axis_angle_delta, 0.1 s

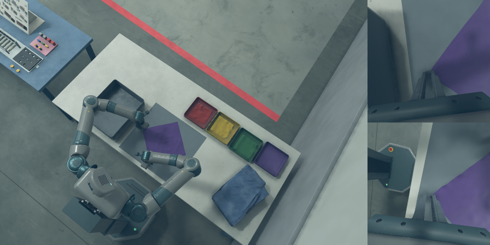R 394 -38 818, 1 0 -100, 100 8 1, 17. L 582 185 818, 0 -2 -100, 8 -100 2, 17. Base. Camera 131 -421 2976, 30 16 -94, 59 -81 5

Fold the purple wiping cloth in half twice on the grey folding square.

right position: -0.4 0.1 -0.1; rotation: 0.00 1.00 0.00 2.6
left position: -0.1 0.6 -0.1; rotation: 1.00 -0.02 0.00 3.0
base: 0.0 0.0 0.0
